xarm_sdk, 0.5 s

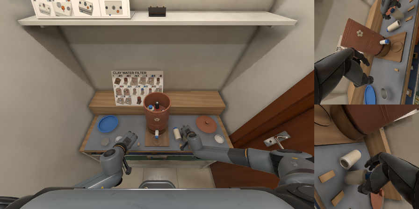R 473 -235 99, 15 -38 -91, 93 36 1, 61, tips 17 8 124, 27 85 125, 6 86 125, -13 40 67. L 365 164 253, 34 30 -89, -81 58 -11, 20, tips 17 -21 124, 26 -72 125, 6 -44 74, -13 -40 66. Base. Head 0 50. Camera 127 0 876, 64 0 -77, 0 -100 0
right.set_servo_cartesian([473.4, -234.8, 99.0, 179.5, 24.0, 110.8])
right.set_gripper_position(543)
right.move_thumb(16.9, 7.8, 123.8)
right.move_index(27.1, 85.4, 124.7)
right.move_middle(5.6, 85.8, 124.5)
right.move_ring(-13.1, 40.2, 66.7)
left.set_servo_cartesian([364.8, 164.3, 252.6, -172.6, 26.3, -122.1])
left.set_gripper_position(178)
left.move_thumb(16.9, -21.1, 123.7)
left.move_index(25.8, -71.7, 125.5)
left.move_middle(5.6, -43.8, 74.4)
left.move_ring(-13.1, -40.3, 66.3)
base.move(0.0, 0.0, 0.0)
head.move(0.0, 50.0)

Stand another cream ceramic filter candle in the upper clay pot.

right.set_servo_cartesian([473.0, -235.6, 91.3, 179.5, 23.9, 110.7])
right.set_gripper_position(538)
right.move_thumb(17.0, 8.7, 123.8)
right.move_index(27.0, 84.0, 124.7)
right.move_middle(5.6, 85.3, 124.6)
right.move_ring(-13.3, 40.4, 66.2)
left.set_gripper_position(180)
left.move_thumb(16.7, -20.5, 123.7)
left.move_index(26.2, -72.4, 125.5)
left.move_middle(5.6, -43.9, 74.4)
left.move_ring(-13.4, -41.0, 65.6)
head.move(0.2, 50.0)
